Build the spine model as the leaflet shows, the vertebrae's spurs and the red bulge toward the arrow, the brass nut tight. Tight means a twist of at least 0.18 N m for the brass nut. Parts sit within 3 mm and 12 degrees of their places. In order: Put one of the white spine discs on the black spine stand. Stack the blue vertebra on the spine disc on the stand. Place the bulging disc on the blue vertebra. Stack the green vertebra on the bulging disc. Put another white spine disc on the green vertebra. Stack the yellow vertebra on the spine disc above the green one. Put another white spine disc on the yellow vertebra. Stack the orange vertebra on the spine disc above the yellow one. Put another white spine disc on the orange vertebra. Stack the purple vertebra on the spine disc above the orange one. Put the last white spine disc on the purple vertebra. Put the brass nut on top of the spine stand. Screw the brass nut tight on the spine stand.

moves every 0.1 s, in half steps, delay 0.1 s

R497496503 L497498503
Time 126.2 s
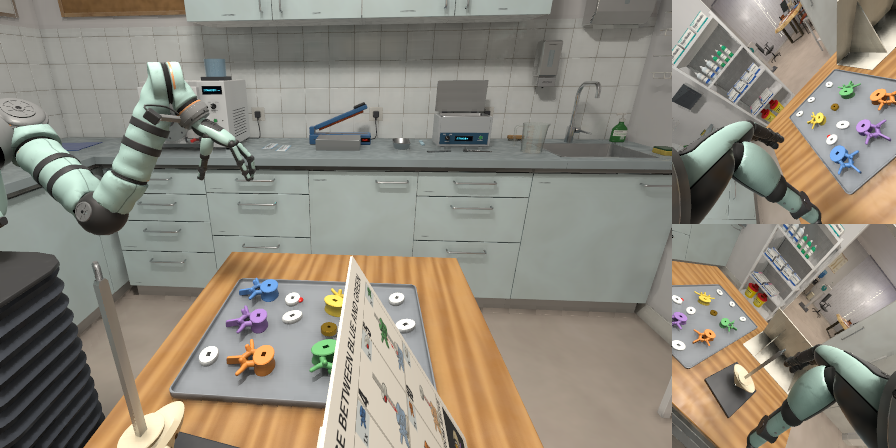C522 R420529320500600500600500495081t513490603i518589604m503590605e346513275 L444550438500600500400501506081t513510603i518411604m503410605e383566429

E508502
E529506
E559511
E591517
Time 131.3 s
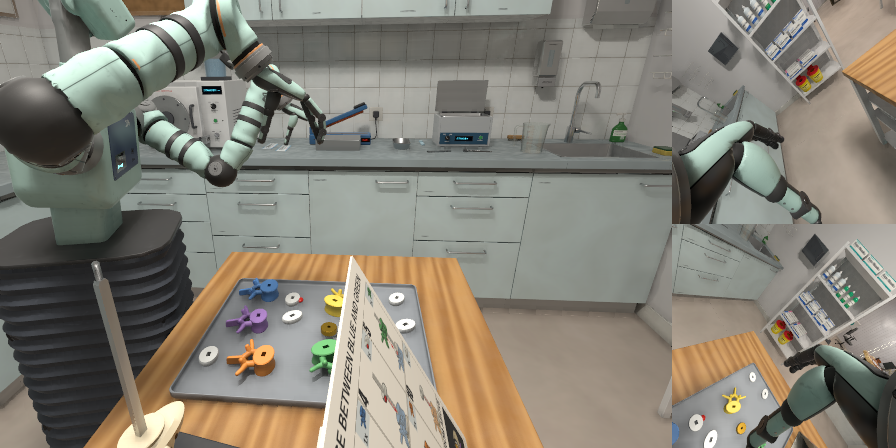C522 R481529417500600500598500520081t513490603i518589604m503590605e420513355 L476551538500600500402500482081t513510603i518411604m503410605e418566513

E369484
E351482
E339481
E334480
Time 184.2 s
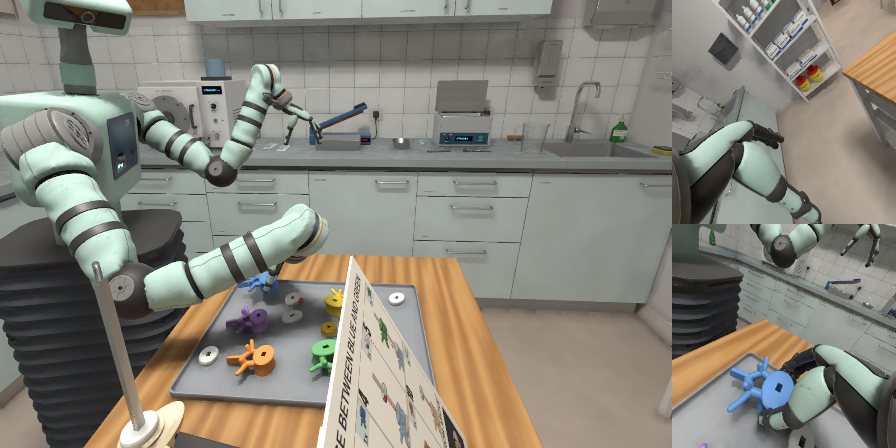C522 R465601426458591500500499600045t513508605i518565606m503565605e420580378 L476550538500600500402500482081t513510603i518411604m503410605e418567514

R492426483502520499500e496476465
R489436476502528499500e483486465
R487448470500532500500e475490464
R487456467500534500500
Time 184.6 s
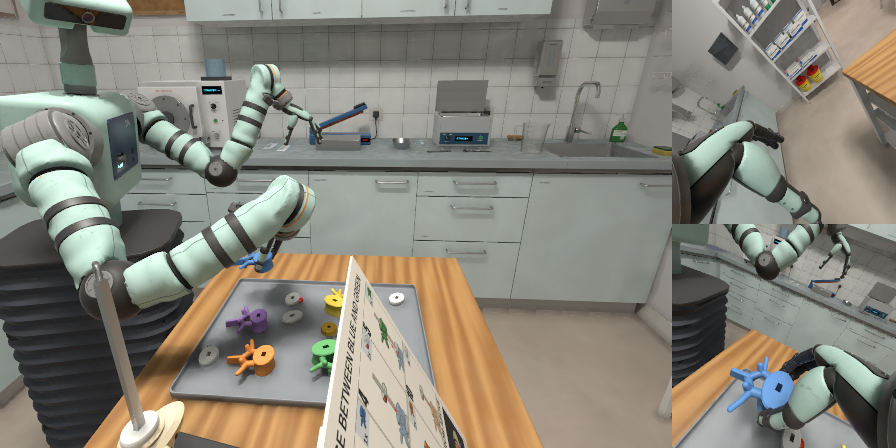C522 R463588421460591508519499598045t513508605i518565606m503565605e416576369 L476550538500600500402500482081t513510603i518411604m503410605e418567514

R487462467500534500500
R487464467500532500500
R486466468500532500500
R486468468500534500500e463500478
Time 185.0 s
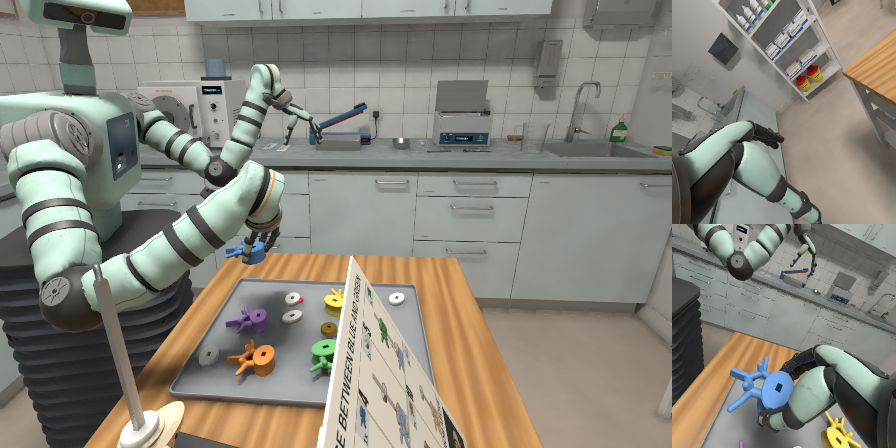C522 R461580413464592518544499590045t513508605i518565606m503565605e408574362 L476550538500600500402500482081t513510603i518411604m503410605e418567514

R487470467500534500500
R487470467500532500500
R486470468500532500500t502515498i499491498
R487470470500534500500
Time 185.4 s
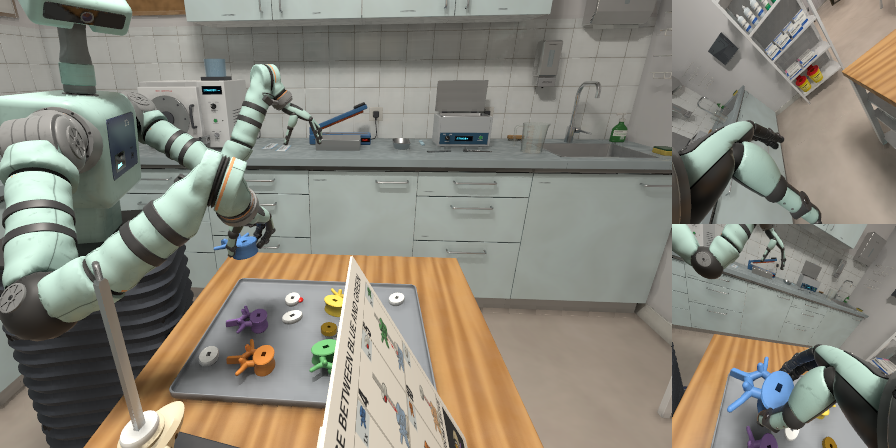C522 R459574406471592527565499576045t513508605i518565605m503565605e399573357 L476550538500600500402500482081t513510603i518411604m503410605e418567514

R487472470499534498500e466498486
R486474468499534498500e467498487
R486474468500532500500e468494484
R487474467498532501500e469492486
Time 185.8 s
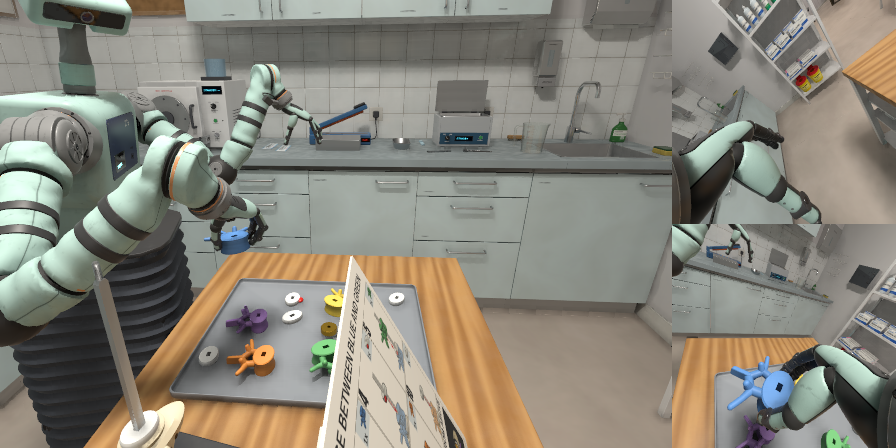C522 R457569399479592533583498556045t513508604i518566605m503565605e391572353 L476550538500600500402500482081t513510603i518411604m503410605e418567514

R487474470498534501500
R485474471499534498500
R487474470499534498500
R487474470498532501500
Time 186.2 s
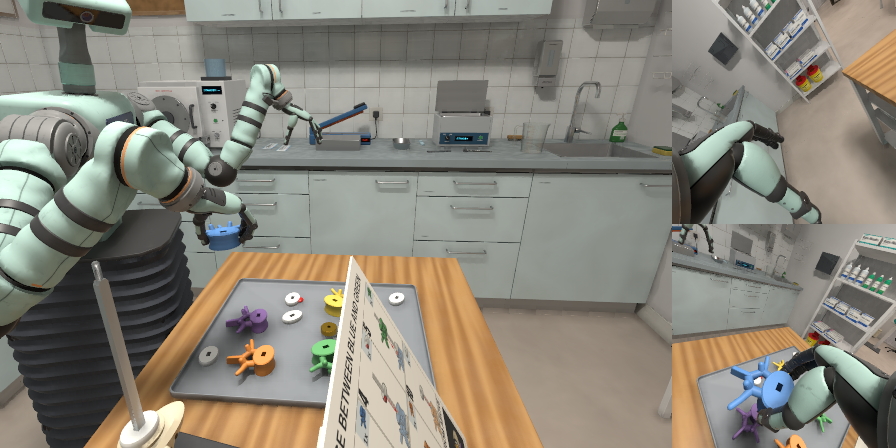C522 R455564391489592537595498532045t513508604i518566605m503565605e383570350 L476550538500600500402500482081t513510603i518411604m503410605e418567514

R487474470498532501500
R488474469499534498500e475490491
R487474467499534498500e480490493
R486474468498534501500e477484490
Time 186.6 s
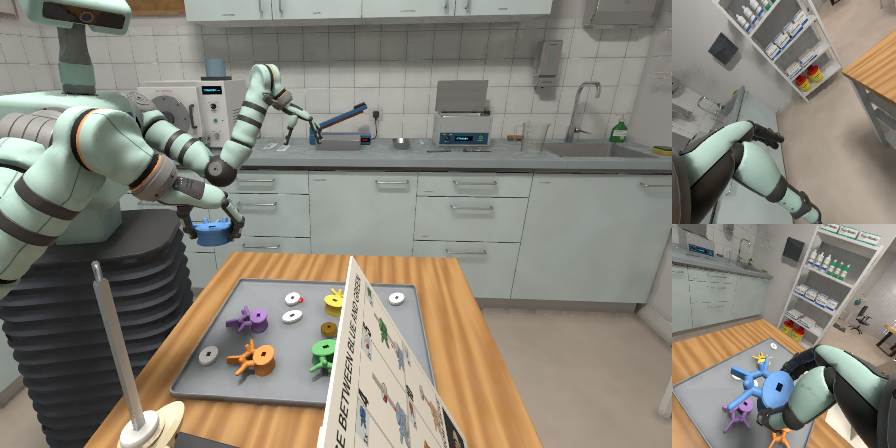C522 R453559384499593538600498507045t513508604i518566605m503565605e377567348 L476550538500600500402500482081t513510603i518411604m503410605e418567514

R487474467498534501500
R488474469500532500500
R490474467500532500500
R492472466498534501500
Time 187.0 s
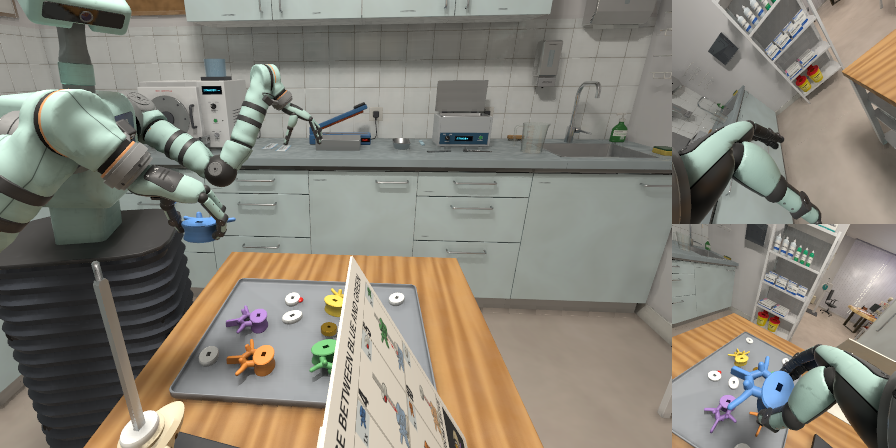C522 R451554376508593537598499482045t513508604i518566605m503565605e372562345 L476550538500600500402500482081t513510603i518411604m503410605e418567515

R492474466498534501500
R492474466500534500500e485478491
R490474465500534500500e488478491
R490474465498534501500e487472490
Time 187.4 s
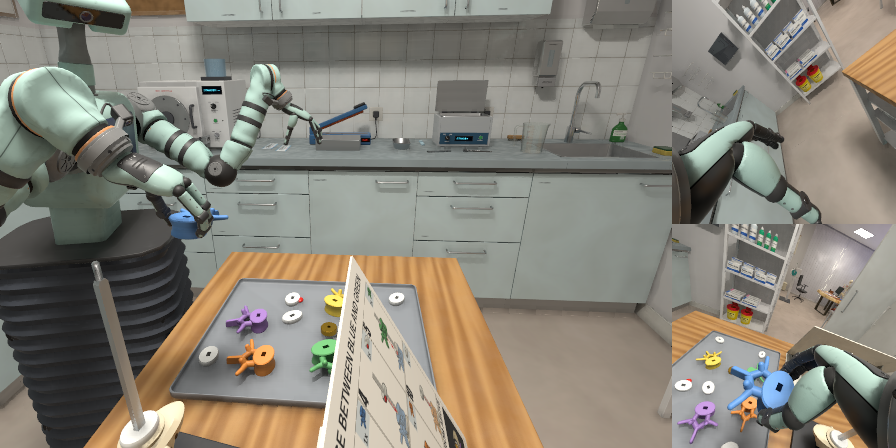C522 R450549368517593534590499457045t514508604i518566605m503565605e368556342 L476550538500600500402500482081t513510603i518411604m503410605e418567515

R492474466498534501500t500515499i499490499m501495499
R493474465500534500500
R495474464500534500500
R495472464499534498500
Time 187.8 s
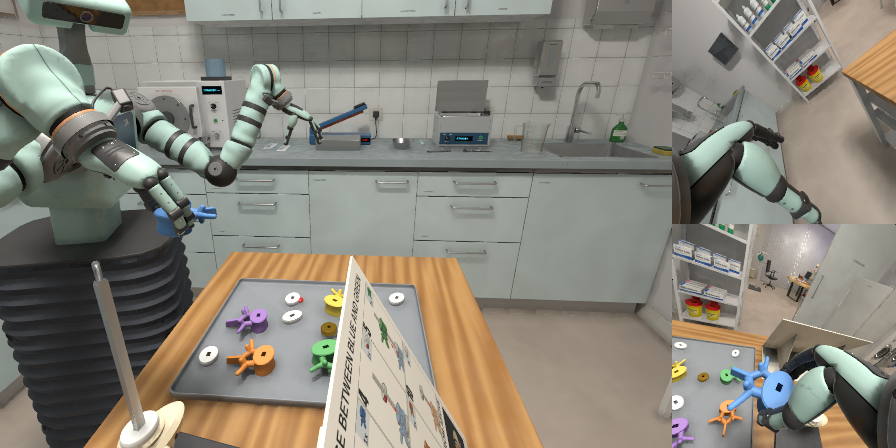C522 R449544359524593528576500435045t513508605i518565605m504565605e365548340 L476550538500600500402500482081t513510603i518411604m503410605e418567515

R495474464499534498500
R496474462500534500500
R497472460500534500500
R498472458500532500500e506470495
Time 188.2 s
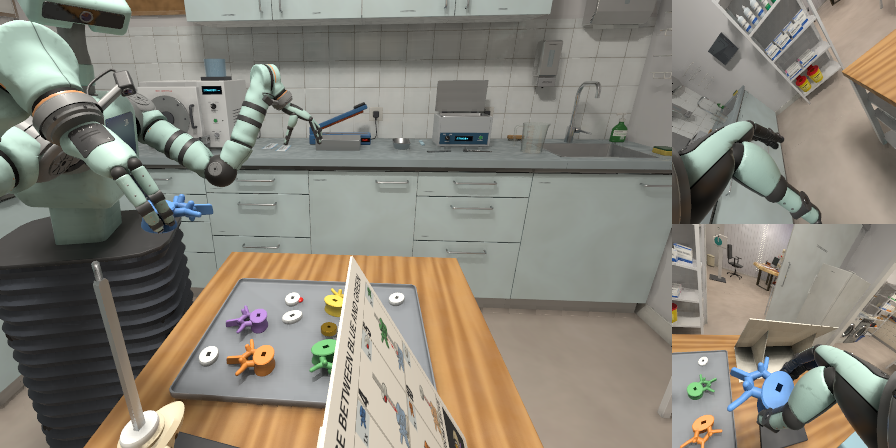C522 R449538350531593521556500417045t513508605i518565605m504565605e364540339 L476550538500600500402500482081t513510603i518411604m503410605e418567515

R501474459500534500500
R503474458502534499500
R503472458500534497500
R501474456499534498500
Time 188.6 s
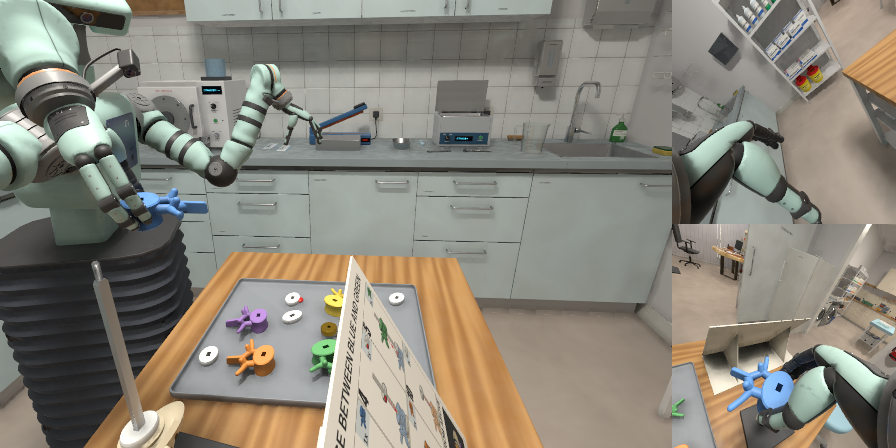C522 R450533339536592514533501406045t513508605i518565605m504565605e366533338 L476550538500600500402500482081t513510603i518411604m503410605e418567514

R501474456499534498500
R501476456500534497500
R501478456500534497500
R503478458500534497500
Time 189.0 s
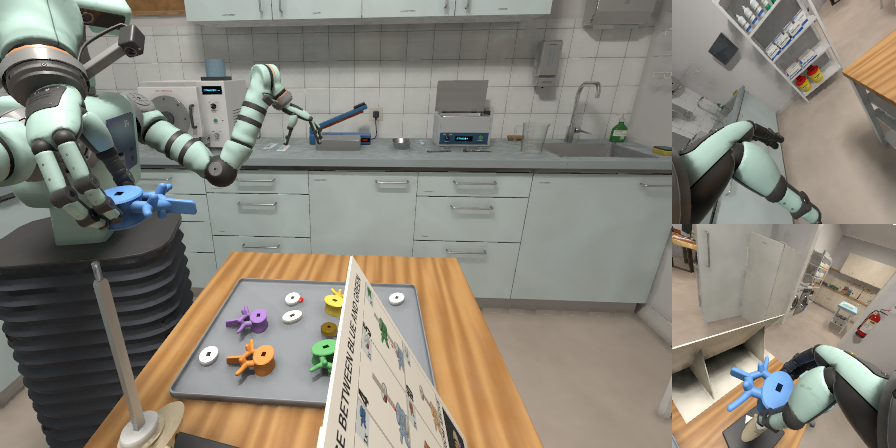C522 R451529329540592505508502400045t513508605i518565605m504565605e368525338 L476550538500600500402500482081t513510603i518411604m503410605e418567514

R502480460499534498500
R499486463498534497500
R498492468498532497500
R493504481499528498500
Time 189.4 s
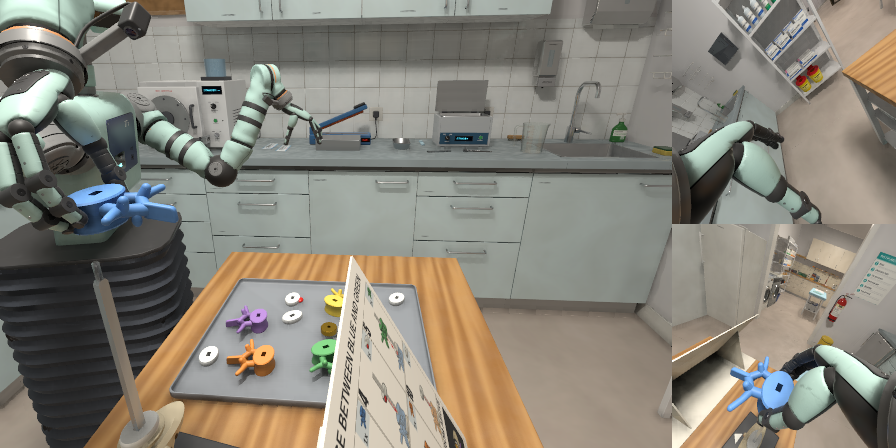C522 R452526319541591494482502402045t513508605i518565605m504565605e371519339 L476550538500600500402500482081t513510603i518411604m503410605e418567514

R488518494497522500500
R485524504497516500500
R488522507497510500500
R492512506
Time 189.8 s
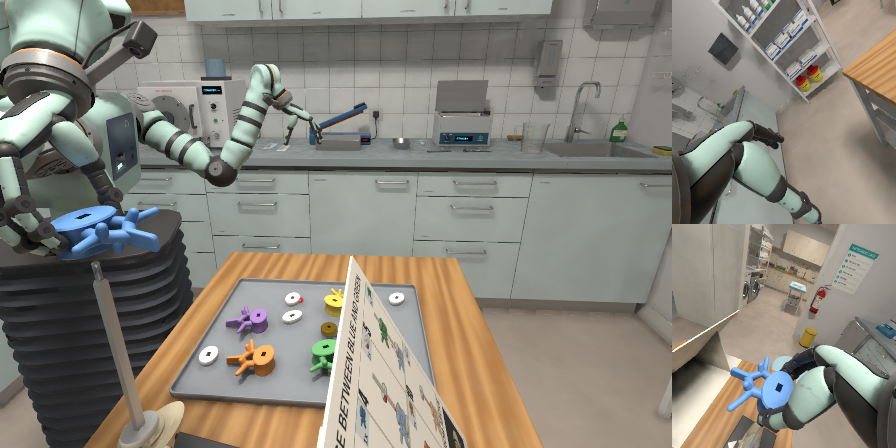C522 R450532319540591487470500405045t513508605i518565605m504565605e370518339 L476550538500600500402500482081t513510603i518411604m503410605e418567514

R496500505500502500500
hold
R497496502
hold
R495498504
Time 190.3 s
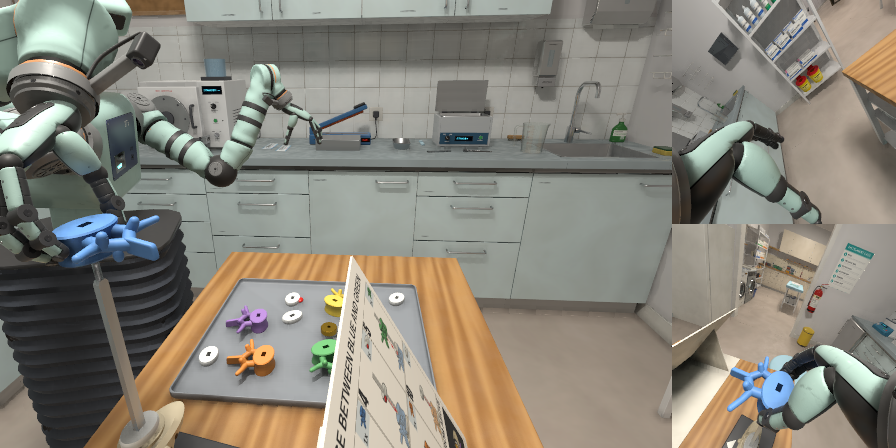C522 R450532319540591487469500405045t513508605i518565605m504565605e370518339 L476550538500600500402500482081t513510603i518411604m503410605e418567514

R494498505501498502500
R494500505
R495500504500500503500
R495500504
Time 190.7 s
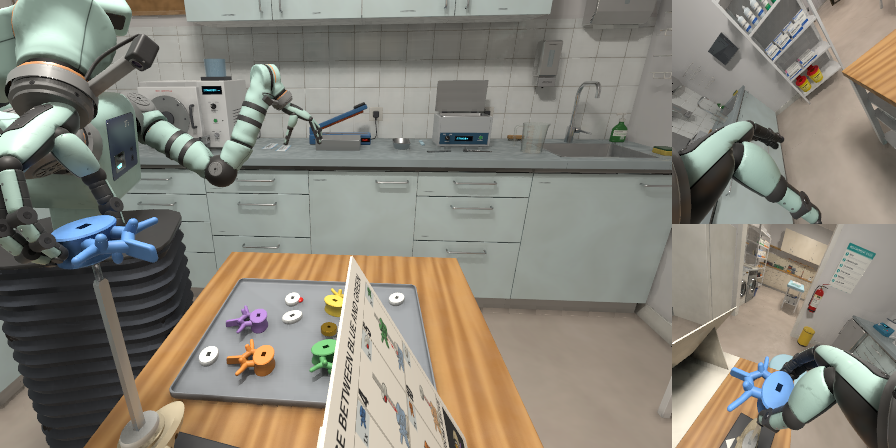C522 R449533319539591488469500405045t513508605i518565605m504565605e369518339 L476550538500600500402500482081t513510603i518411604m503410605e418567514

R498500504
R497500502
R497498502
hold
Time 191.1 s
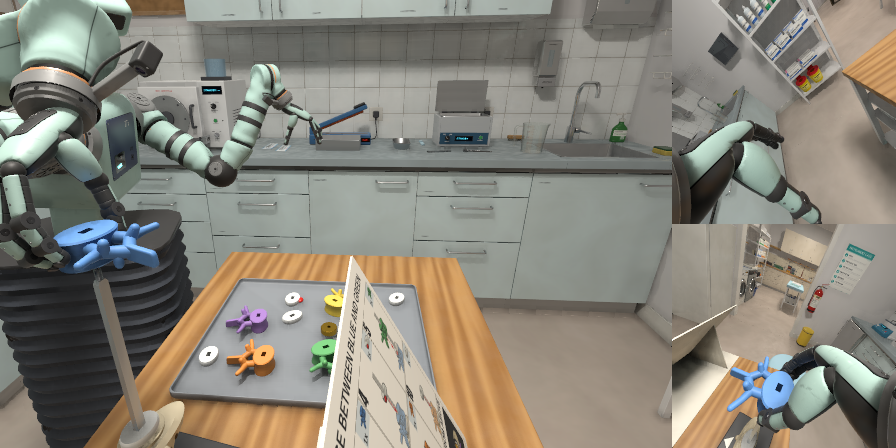C522 R449534320538591487469500405045t513508605i518565605m504565605e369518339 L476550538500600500402500482081t513510603i518411604m503410605e418567514

hold
hold
hold
R495496504
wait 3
R498494501
hold
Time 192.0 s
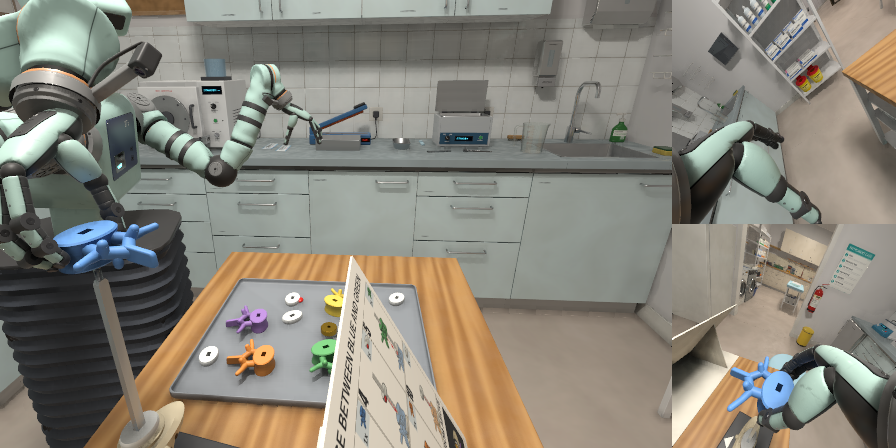C522 R449534320538591487469500405045t513508605i518565605m504565605e369518339 L476550538500600500402500482081t513510603i518411604m503410605e418567514

R497496500
R499496498
hold
hold
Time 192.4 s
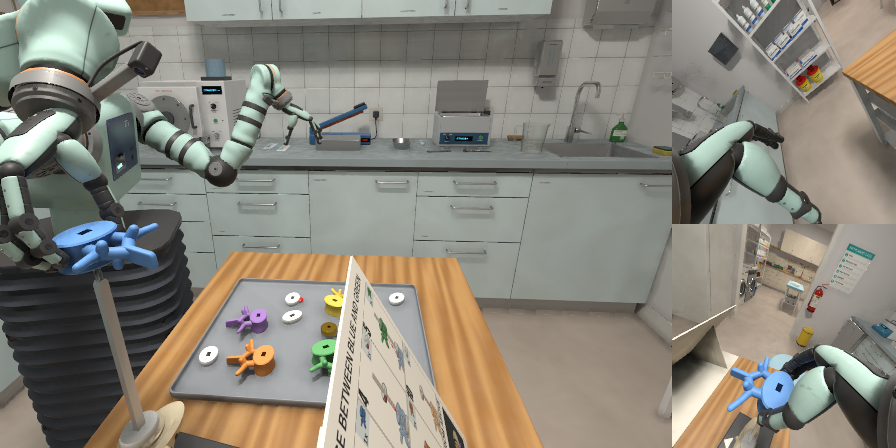C522 R449534319538591487469500405045t513508605i518565605m504565605e370518339 L476550538500600500402500482081t513510603i518411604m503410605e418567514

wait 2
R495498504
hold
R497498502
hold
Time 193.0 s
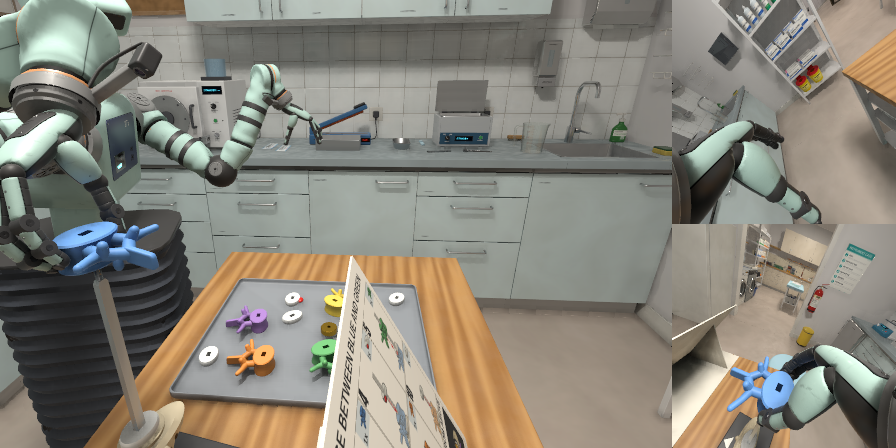C522 R449534319538591487469500405045t513508605i518565605m504565605e369518339 L476550538500600500402500482081t513510603i518411604m503410605e418567514

R497500502
hold
R497500502
R498500501
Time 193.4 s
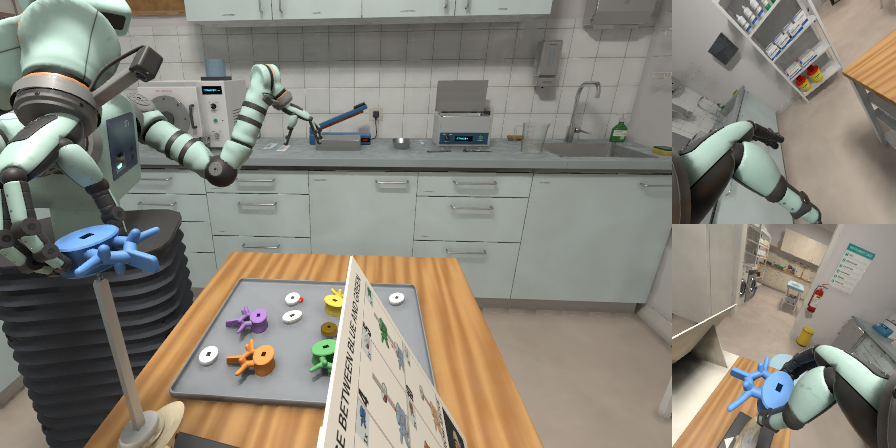C522 R449535319538591487469500405045t513508605i518565605m504565605e369518339 L476550538500600500402500482081t513510603i518411604m503410605e418567514

R498500501
R497500502
R497502502
R497502502
